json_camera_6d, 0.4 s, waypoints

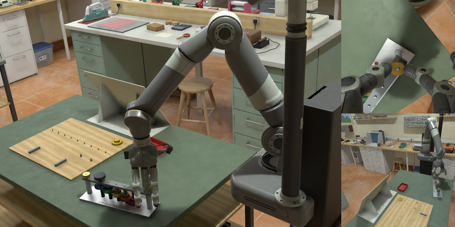R -83 257 1639, 8 90 44, 4 43 -90, 20, tips 0 -23 175, 30 98 175, 0 20 177, -30 95 176. Base. Camera 1042, -8 -90 -43
{"arm": {"position": [-0.083, 0.257, 1.639], "rotation": [0.996, -0.088, 0.001, 0.040, 0.434, -0.900], "gripper": 0.020, "thumb": [0.000, -0.023, 0.175], "index": [0.030, 0.098, 0.175], "middle": [0.000, 0.020, 0.177], "ring": [-0.030, 0.095, 0.176]}, "base": [0.000, 0.000, 0.000]}

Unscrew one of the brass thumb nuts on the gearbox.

{"arm": {"position": [-0.082, 0.255, 1.639], "rotation": [0.608, -0.394, 0.690, 0.790, 0.209, -0.577], "gripper": 0.005, "thumb": [0.000, -0.005, 0.169], "index": [0.030, 0.098, 0.176], "middle": [0.000, -0.008, 0.165], "ring": [-0.030, 0.094, 0.176]}, "base": [0.000, 0.000, 0.000]}
